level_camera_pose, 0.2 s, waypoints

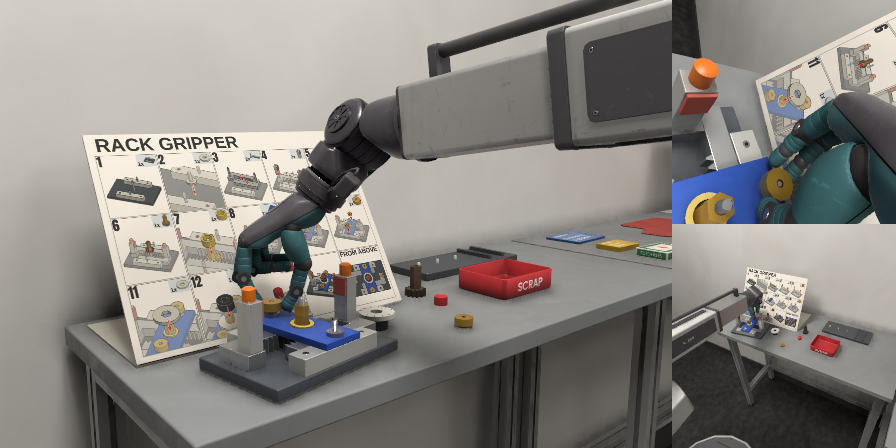R -81 216 740, 0 100 0, -100 0 4, 23, tips 15 28 122, 24 68 122, 6 64 123, -8 31 79, -18 32 70. Camera 280, 0 16 99, 100 1 0
R480554435500600500400500504023t500500500i500500500m500500500r500500500l500500500

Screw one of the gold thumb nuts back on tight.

R480554435500600500405500530021t500499500i500492500m500500499l500500501
